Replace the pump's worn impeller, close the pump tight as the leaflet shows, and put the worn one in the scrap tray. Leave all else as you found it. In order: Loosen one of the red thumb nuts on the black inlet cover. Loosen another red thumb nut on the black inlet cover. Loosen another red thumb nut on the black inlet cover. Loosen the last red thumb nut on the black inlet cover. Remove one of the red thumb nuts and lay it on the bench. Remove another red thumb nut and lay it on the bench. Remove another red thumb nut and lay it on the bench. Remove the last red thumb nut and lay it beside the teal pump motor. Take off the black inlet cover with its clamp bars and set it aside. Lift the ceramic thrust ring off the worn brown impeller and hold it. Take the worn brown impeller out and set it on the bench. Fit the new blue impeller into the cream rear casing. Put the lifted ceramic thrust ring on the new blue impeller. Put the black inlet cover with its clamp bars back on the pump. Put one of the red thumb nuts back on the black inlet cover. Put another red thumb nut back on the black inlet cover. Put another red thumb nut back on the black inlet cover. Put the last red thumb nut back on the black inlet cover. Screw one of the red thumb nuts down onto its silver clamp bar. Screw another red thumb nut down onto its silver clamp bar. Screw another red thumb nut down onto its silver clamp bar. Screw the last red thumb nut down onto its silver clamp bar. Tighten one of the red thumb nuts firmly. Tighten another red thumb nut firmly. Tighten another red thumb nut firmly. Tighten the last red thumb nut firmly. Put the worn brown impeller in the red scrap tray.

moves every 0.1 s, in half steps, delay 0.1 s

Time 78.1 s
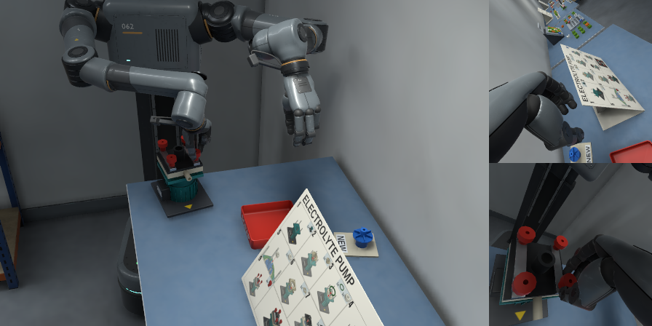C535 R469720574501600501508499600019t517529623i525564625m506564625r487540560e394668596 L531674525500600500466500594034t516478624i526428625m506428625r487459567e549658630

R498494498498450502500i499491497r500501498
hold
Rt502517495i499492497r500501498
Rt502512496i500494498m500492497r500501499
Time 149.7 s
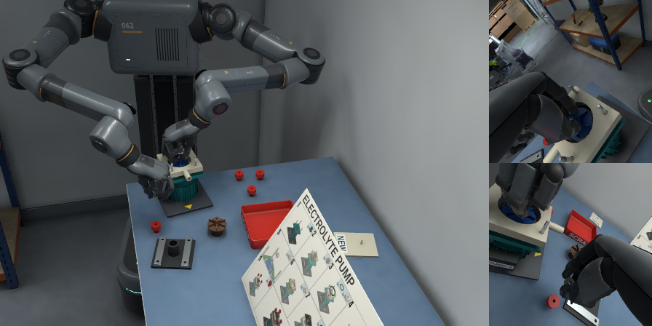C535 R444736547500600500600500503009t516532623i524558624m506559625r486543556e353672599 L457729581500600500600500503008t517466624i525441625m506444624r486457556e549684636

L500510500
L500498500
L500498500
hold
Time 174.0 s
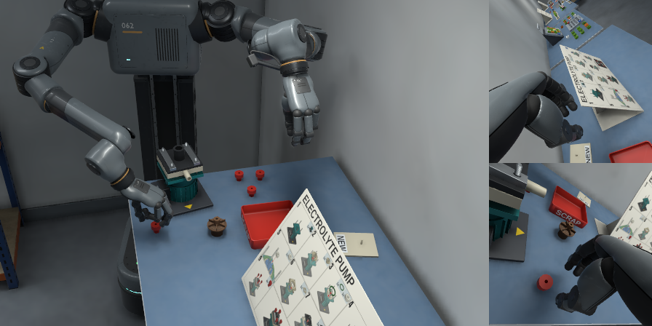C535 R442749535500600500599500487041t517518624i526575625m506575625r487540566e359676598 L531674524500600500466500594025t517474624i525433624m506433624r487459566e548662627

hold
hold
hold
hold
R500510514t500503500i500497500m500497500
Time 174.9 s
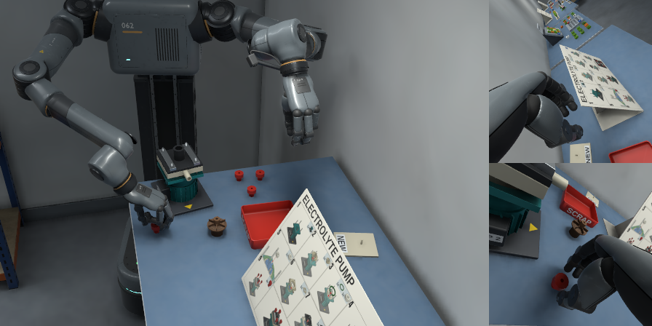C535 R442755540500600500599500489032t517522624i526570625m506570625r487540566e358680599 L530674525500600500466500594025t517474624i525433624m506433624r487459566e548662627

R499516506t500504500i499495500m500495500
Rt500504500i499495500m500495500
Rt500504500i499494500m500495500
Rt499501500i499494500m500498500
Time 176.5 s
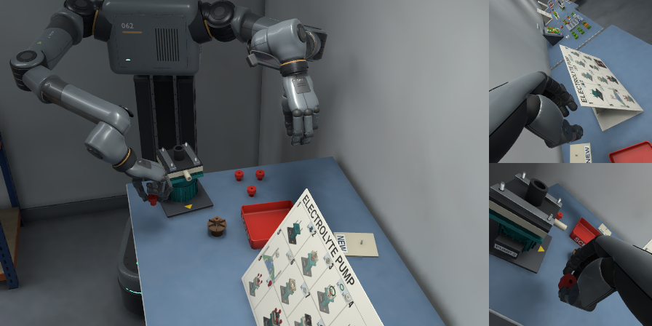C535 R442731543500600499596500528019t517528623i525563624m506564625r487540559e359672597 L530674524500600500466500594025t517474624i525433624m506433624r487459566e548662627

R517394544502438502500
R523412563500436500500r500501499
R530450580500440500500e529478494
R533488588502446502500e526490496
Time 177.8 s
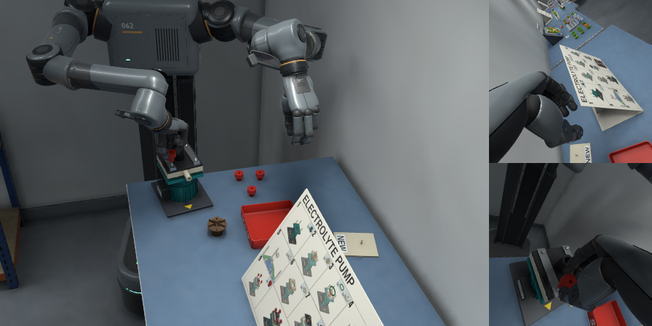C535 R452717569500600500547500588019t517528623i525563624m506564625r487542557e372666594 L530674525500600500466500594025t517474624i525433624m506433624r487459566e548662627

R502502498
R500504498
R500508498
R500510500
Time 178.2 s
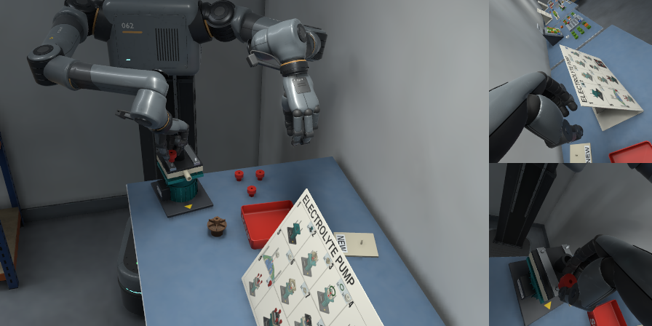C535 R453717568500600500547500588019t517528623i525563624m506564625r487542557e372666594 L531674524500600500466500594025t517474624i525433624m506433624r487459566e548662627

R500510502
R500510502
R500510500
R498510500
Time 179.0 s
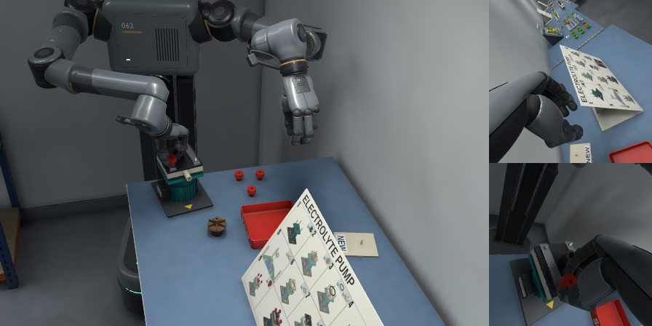C535 R453721568500600500547500588019t517528623i525563624m506564624r487542557e373668595 L530673525500600500466500594025t517474624i525433624m506433624r487459566e548662627

hold
hold
hold
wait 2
R500500500500524500500
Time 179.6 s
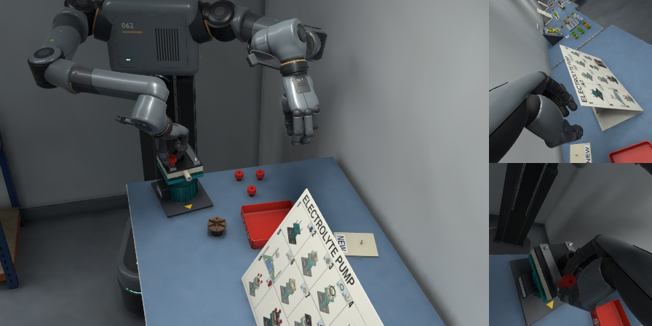C535 R453721568500600500547500588019t517528623i525563624m506564624r487542557e373668595 L530674525500600500466500594025t517474624i525433624m506433624r487459566e548662627

R502500498500552500500
R500500498500576500500
R500500500500594500500e414486517
R502502500500600500500
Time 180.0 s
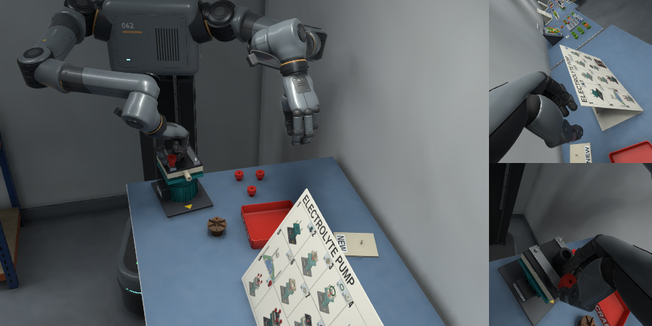C535 R453721568500600500574500567019t517528623i525563624m506564624r487542557e363669596 L530673525500600500466500594025t517474624i525433624m506433624r487459566e548662627

R500502498500598500500
R500502498500592500500
R500502498500586502500
R502502500500584500500e474528514 Le500500498
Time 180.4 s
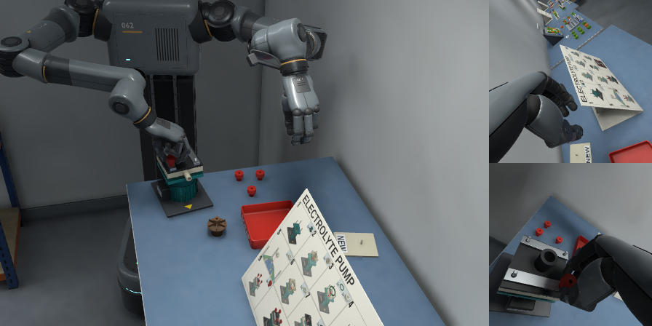C535 R453721568500600500600500500019t517528623i525563624m506564624r487542557e348663600 L531673525500600500466500594025t517474624i525433624m506433624r487459566e548662628

R502502500498590500500m500493498r500501499e486570512
R500502498498598500500
R502502498498604500500
R502502498498592500500
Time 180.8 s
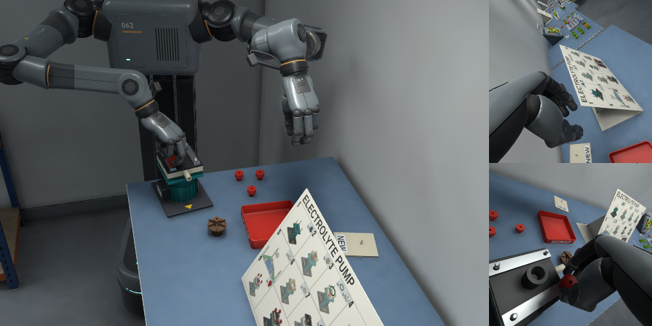C535 R453721568500600500572500430019t517528623i525562624m506564624r486543556e347673602 L530674525500600500466500594025t517474624i525433624m506433624r487459566e548662627

R500502498500552500500
R500502500500518502500
hold
hold
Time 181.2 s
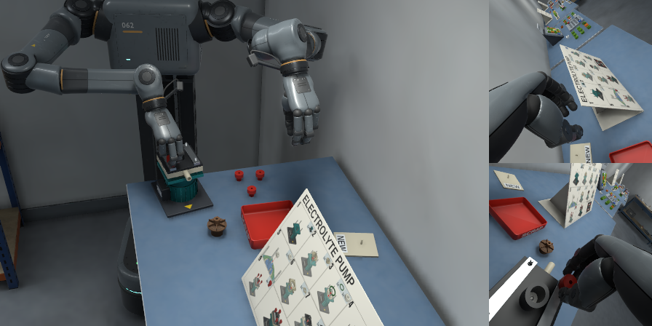C535 R453721568500600500545500410019t517527623i525562624m506564624r486543556e351676601 L531674525500600500466500594025t517474624i525433624m506433624r487459566e548662627

R500502500500496500500t501508498i500497499m500496498
R500502500500494500500t500502500i500499500m500499500
R500500500500494500500t500499500i500501500m500501500
R500500500500494500500t500499500i500502500m500502500
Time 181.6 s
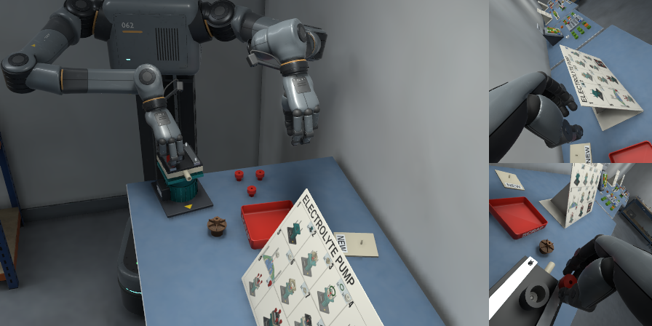C535 R453721568500600500546500411020t517527623i525562624m506564624r486543556e351675601 L530674525500600500466500594025t517474624i525433624m506433624r487459566e548662627

R500500500502494500500t500498500i500502500m500502500
R500500500502496500500t500498500i500503500m500503500
R498496498500496500500t500493500i501508500m500508500r500499502
R498490500500494500500t500492500i501509500m500509500r500499505
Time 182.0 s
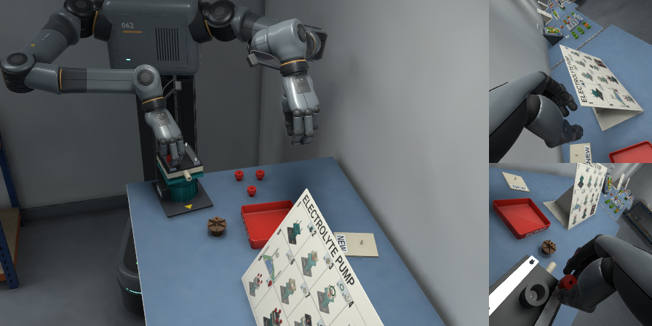C535 R454721568500600500550500413024t517525623i525565624m506566625r486543556e350675601 L531674525500600500466500594025t517474624i525433624m506433624r487459566e548662627

R503474504t500495500i501508500r500499505
R511464508r500499505
R538468527r500499505e534480483
R564480549500502500500r500499504
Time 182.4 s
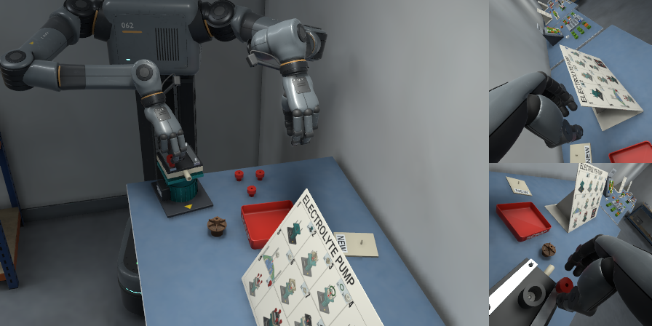C535 R454716569500600500552500415040t517518623i526574624m506575625r487542562e350673600 L530674524500600500466500594025t517474624i525433624m506433624r487459566e548662627

R582490563r500499503
R590496566498502500500r500499502
R591506568
R589518568500502500500
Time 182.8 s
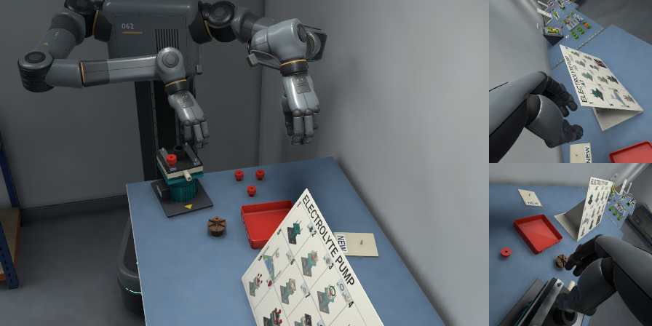C535 R474713583500600500551500414040t517518623i526575624m506575625r487540566e372673595 L531674525500600500466500594025t517474624i525433624m506433624r487459566e548662627

R580542561500502500500e590516505
R566568553500502500500e574524511
R551588541e557536516
R535602529500502498500e541544518
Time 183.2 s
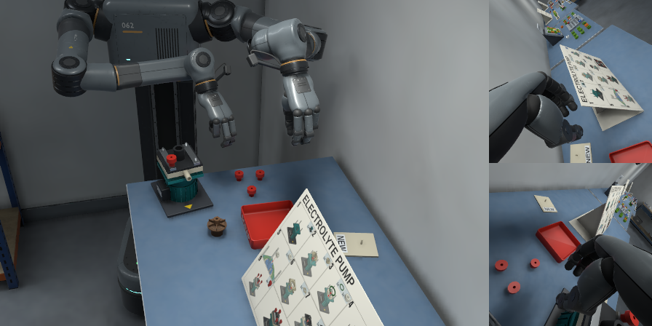C535 R489722594499600500550500413040t517518623i526575624m506575625r487540567e387676596 L531674525500600500466500594025t517474624i525433624m506433624r487459566e548662627

R521602517e525544519
R511596508500502498500e514538516
R505578503
R500558502
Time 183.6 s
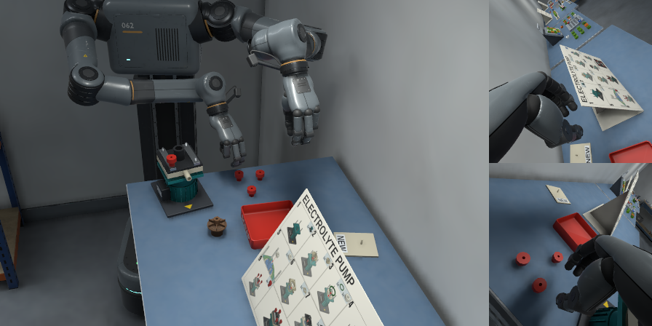C535 R495744598500600500548500412040t517518623i526575624m506575625r487540567e394684600 L531674524500600500466500594025t517474624i525433624m506433624r487459566e548662627

R498532502
hold
hold
hold
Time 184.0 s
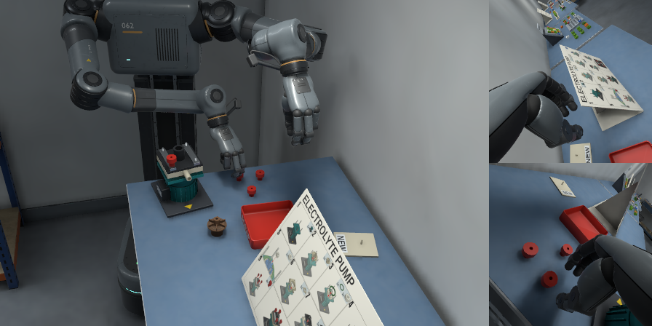C535 R495752599500600500548500412040t517518623i526575624m506575625r487540567e394688602 L531674525500600500466500594025t517474624i525433624m506433624r487459566e548662627

R513510506t500505500i500496500m500495500
R524520513
R525524517m500495500
R520524513t500503500i500497500m500495500
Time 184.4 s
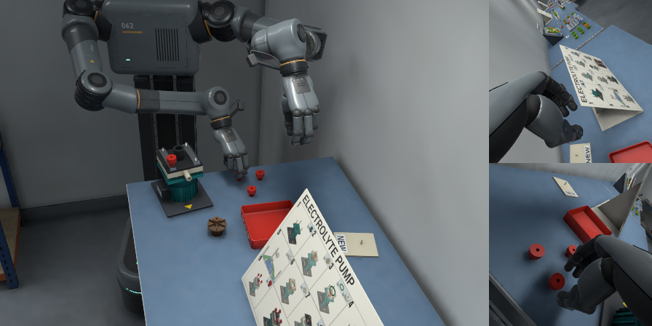C535 R498755601500600500548500412033t517522623i526572624m506571625r487540567e397689603 L530674524500600500466500594025t517474624i525433624m506433624r487459566e548662627

R511520508t500503500i500497500m500495500
R505514503t500503500i500497500m500495500
R500508502t500503500i500497500m500495500
Rt500503500i500497500m500495500
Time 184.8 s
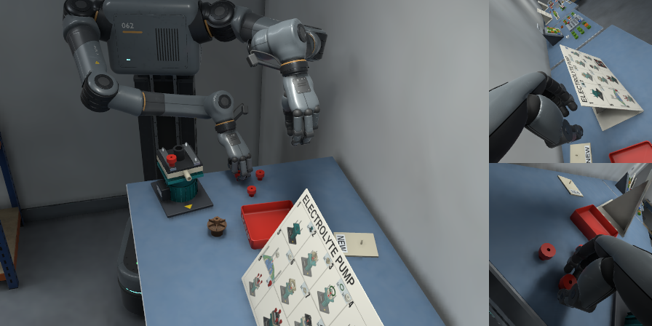C535 R500759602500600500548500412025t517525623i525568624m506565625r487540567e401692605 L531674525500600500466500594025t517474624i525433624m506433624r487459566e548662627

Rt500504501i500497501m500499500
Rt500499500i500497500
Ri500496500
Ri499495500
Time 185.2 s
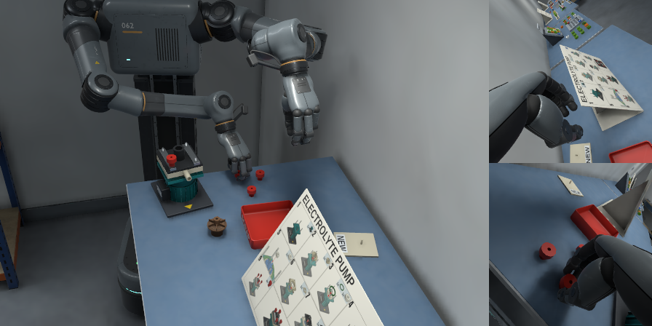C535 R500759602500600500548500412023t517525624i525564624m506564625r487540567e400692605 L531674525500600500466500594025t517474624i525433624m506433624r487459566e548662627

R500496500
R500474500500498500500
R500448500500490500500t500506499i500499499m500497499e491472483
R498420498500456500500t500509499i500499499r500500497e466442464
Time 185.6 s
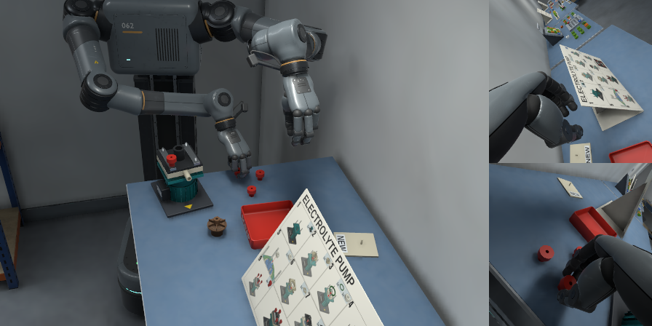C535 R500755602500600500550500413022t517524624i525561625m506564625r487540567e400691605 L531674525500600500466500594025t517474624i525433624m506433624r487459566e548662627

R493400497500420500500t500508499i500499499e443422456
R487388496502400500500i500498500m500496499r500500497e429404458
R481384497502394500500t500507498i500497499m500494497r500500497e435390467
R473394494502402500500t501508498i500497499m500493497r500500497
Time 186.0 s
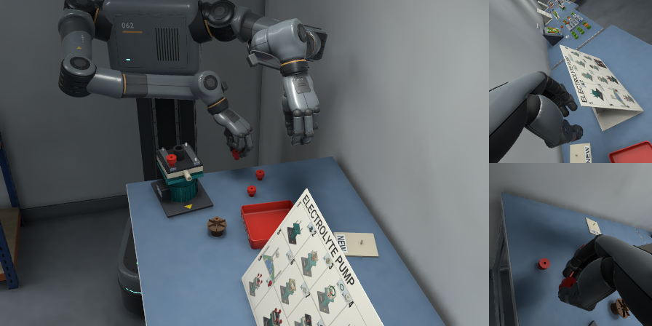C535 R498733602499600500590501457018t517528623i525560624m506564625r487540563e390675597 L530674524500600500466500594025t517474624i525433624m506433624r487459566e548662627

R467410493502414500500t501510498i500497499m500492497r500500497
R462422491502420500500t501511497r500500497
R448440489502422498500t500512497i500497499m500492497
R431456486504422497500i500496499m500491497r500501498e462540500
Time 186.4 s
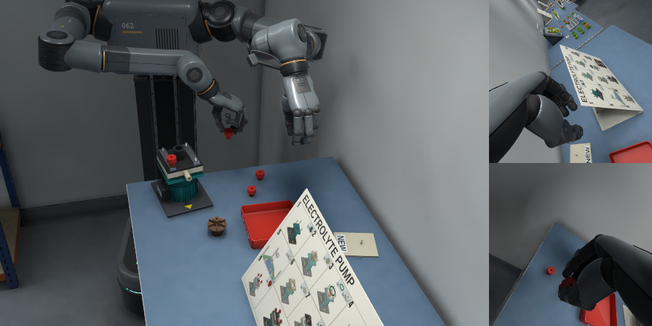C535 R491715600500600499598501520017t518528623i525559624m506564625r487540560e380656594 L531674525500600500466500594025t517474624i525433624m506433624r487459566e548662627

R420470481504418499500r500501498e470558500
R406488479502408502500
R398502479502402502500
R412514481502412502500m500490496r500501499
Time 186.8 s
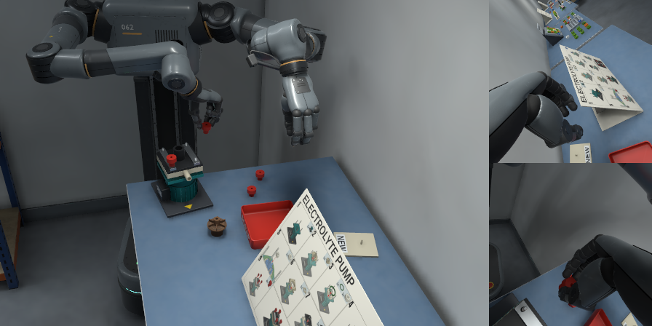C535 R472710596501600499567500575016t517528623i525558624m506564625r487541557e372665594 L530674524500600500466500594025t517474624i525433624m506433624r487459566e548663627

R435526487502432502500e508512501
R465530495502462502500
R488530498500486502500
R498518500
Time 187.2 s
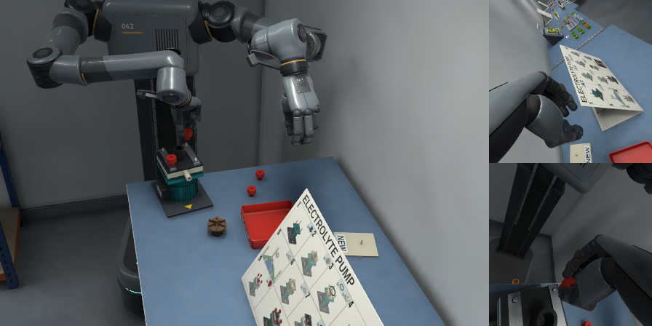C535 R460715594501600500531500595016t517528623i525558624m506564625r487542557e372668595 L531674525500600500466500594025t517474624i525433624m506433624r487459566e548663627

R500506500500498502500
hold
hold
R498500502
hold
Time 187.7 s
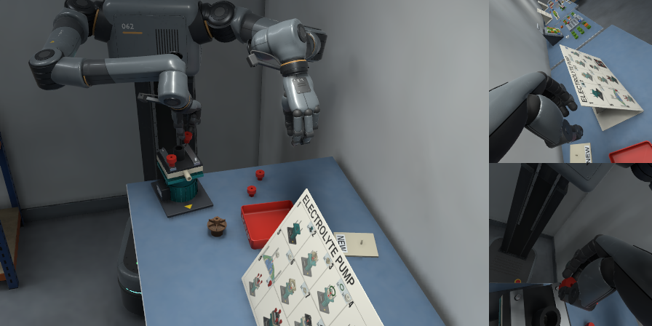C535 R460717594500600500530500595016t517528623i525558624m506564625r487542557e373670595 L531674525500600500466500594025t517474624i525433624m506433624r487459566e548663627

R497504505
R496508503
R498510500
R500510500
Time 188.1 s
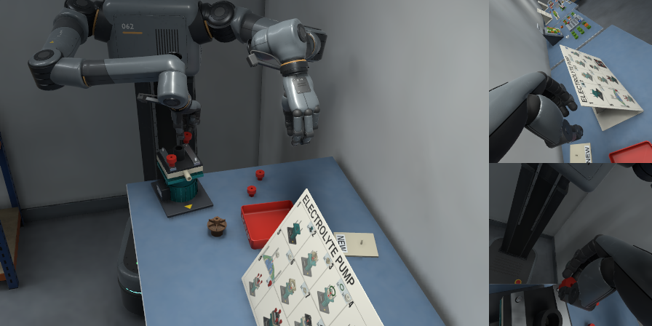C535 R460718594500600500530500595016t517528623i525558624m506564625r487542557e372670595 L531674525500600500466500594025t517474624i525433624m506433624r487459566e548663627

R500510500
R500510500
R500510500
R500498500
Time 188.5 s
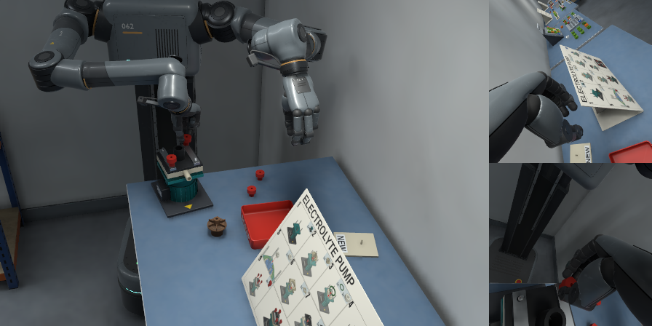C535 R460720594500600500530500595016t518528623i525558624m506564625r487542557e372671595 L530673525500600500466500594025t517474624i525433624m506433624r487459566e548663627

hold
hold
hold
hold
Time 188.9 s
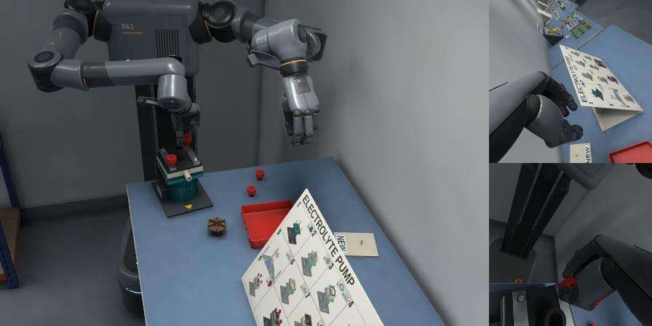C535 R460719594500600500530500595016t518528623i525558624m506564625r487542557e372671595 L531674524500600500466500594025t517474624i525433624m506433624r487459566e548663627

hold
R504500497500524500500
R506500497500552500500
R504500497498578500500t498512497i500498499r500501500
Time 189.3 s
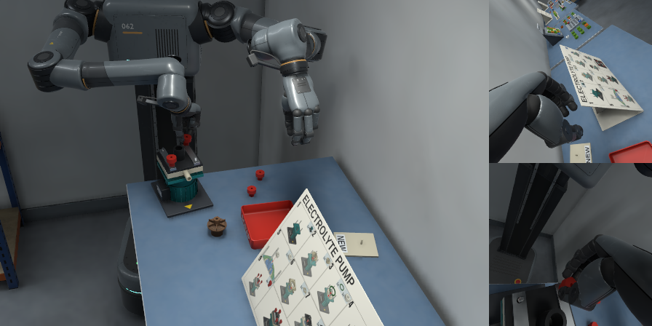C535 R460719594500600500537500593016t518528623i525558624m506564625r487542557e371671595 L531674525500600500466500594025t517474624i525433624m506433624r487459566e548663627

R502500498498594500500e421484514
R502500498500600500500
R501502496500602500500
R501502496498598500500
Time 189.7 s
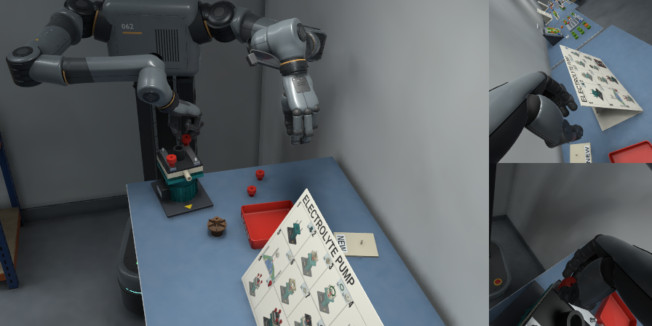C535 R461719595499600500590501543016t517529623i525559624m506564625r486543557e352667599 L531673525500600500466500594025t517474624i525433624m506433624r487459566e548663627

R500502500500592500500e464522517
R500502502500594498500e479582521
R500500500498600498500
R500500500498604500500
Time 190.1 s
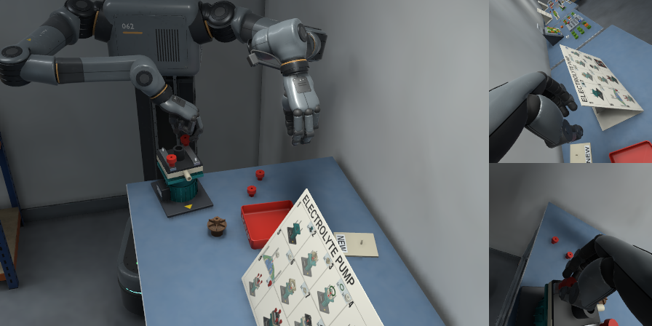C535 R461719595499600501599501483016t516529623i525558623m506564625r486543557e347674602 L531674525500600500466500594025t517474624i525433624m506433624r487459566e548663627

R500502500498606502500
R500500502498578500500
R498500502498536500500
hold
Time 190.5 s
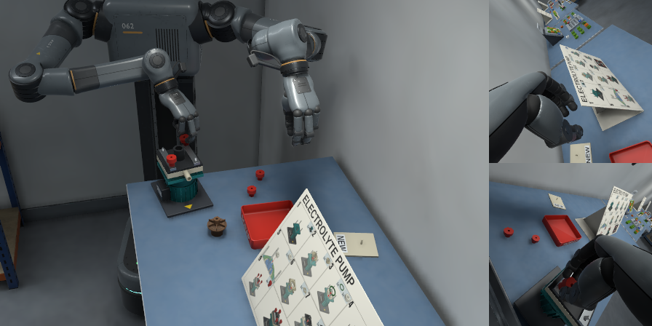C535 R462719595500600500564500423016t516529623i525558623m506564625r486543557e355683601 L531674525500600500466500594025t517474624i525433624m506433624r487459566e548662627

hold
hold
R500502502
hold
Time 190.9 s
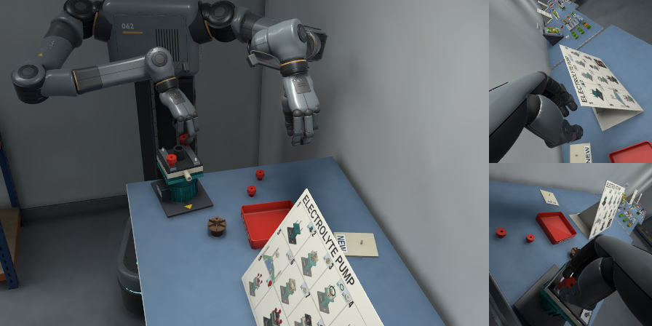C535 R461719595500600500561500421016t516529623i525558623m506565625r486543557e356683601 L531674524500600500466500594025t517474624i525433624m506433624r487459566e548662627

R500500502
R502500502t501511497i500498500
hold
R502500502
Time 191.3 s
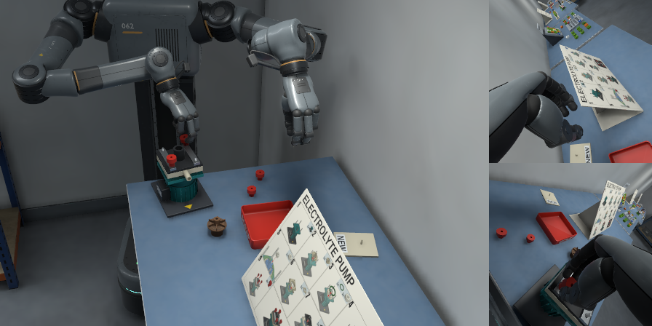C535 R462719595500600500561500421016t516529623i525558623m506565625r486543557e357683601 L530674524500600500466500594025t517474624i525433624m506433624r487459566e548662627

Rm500488495
hold
hold
R500500500
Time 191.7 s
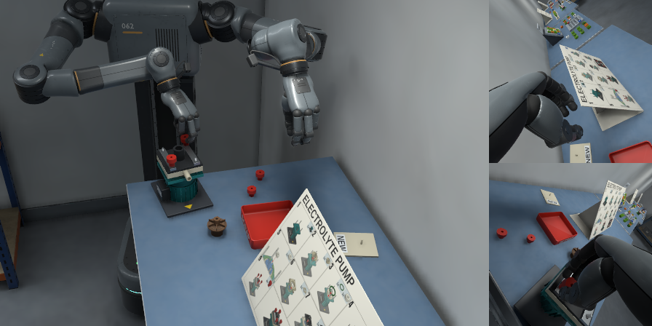C535 R462719595500600500561500421016t517529623i525558624m506564625r486543557e357683600 L531674524500600500466500594025t517474624i525433624m506433624r487459566e548662627

R500504500
R500508500
R498510500
R498498500m500490496
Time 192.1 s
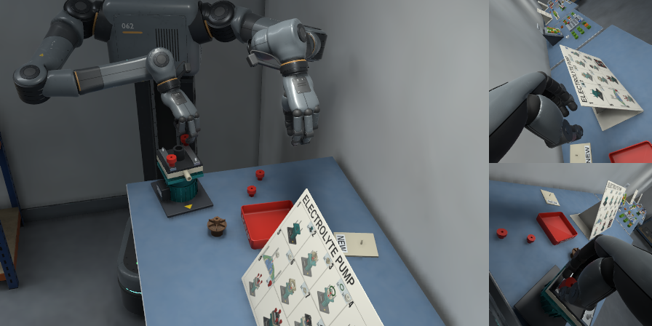C535 R463720595500600500561500421016t517529623i525558624m506564624r486543557e357684601 L531674525500600500466500594025t517474624i525433624m506433624r487459566e548662627

hold
hold
hold
hold
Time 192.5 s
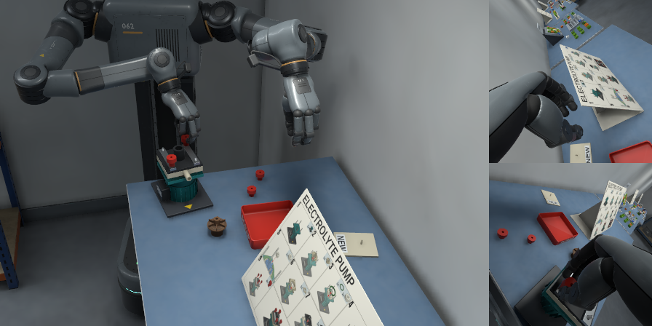C535 R463720595500600500561500421016t517529623i525558624m506564624r486543557e357684600 L531674525500600500466500594025t517474624i525433624m506433624r487459566e548662627

hold
R496500499500498500500t499507498i500499499m500493497
R496500499500496500500t500502500i500499500m500498500
R496498499500496500500t500499500i500501500m500501500
R496498499500496500500t500498500i500501500m500501500
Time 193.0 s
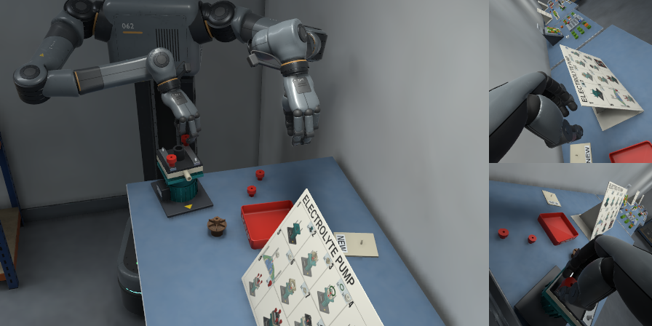C535 R463720595500600500562500422017t518528623i525559624m506564625r486543557e357684601 L531674525500600500466500594025t517474624i525433624m506433624r487459566e548662627

R498500498500494500500i500502500m500502500
R498498500500494500500t500497500i500502500m500502500
R498494500500494500500t499493500i501510500m500507500r500499502
R500490500500492500500t499490500i502517500m500509500r500498506
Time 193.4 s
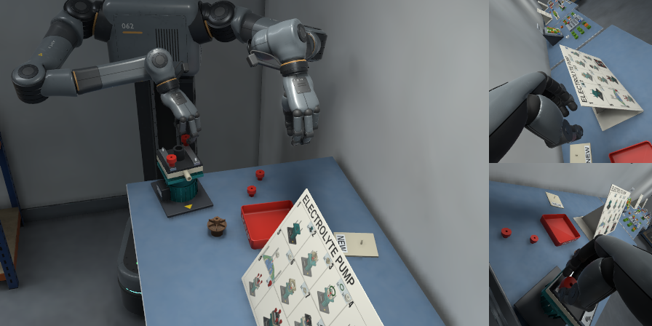C535 R462719595500600500565500424022t518526623i525561624m506567625r486543557e356683601 L531674525500600500466500594025t517474624i525433624m506433624r487459566e548662627

R500480500500484500500t499494500i501514500r500497507
R500472500500470500500t500497500i501507500r500499506
R498476500502440500500i500500501r500500504
R496486501502412500500i500499500r500500503
